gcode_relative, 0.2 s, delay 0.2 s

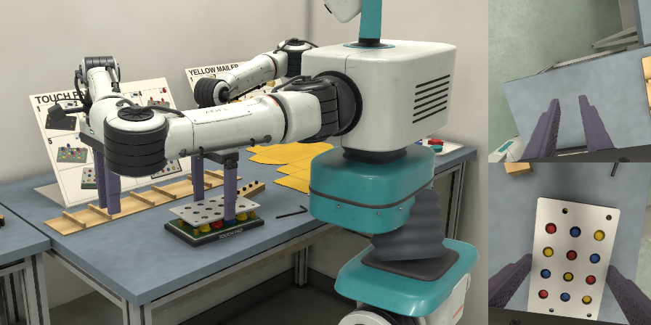R 350 154 875, 0 0 -100, -97 23 0, 112. L 406 396 939, 0 0 -100, 97 -23 0, 29. Base. Camera -446 1027 1354, 60 -74 -30, -78 -63 0

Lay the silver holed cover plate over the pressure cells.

T1 G91 G1 X0.0 Y0.1 Z-1.8 A0.0 B0.0 C0.0 S103.8
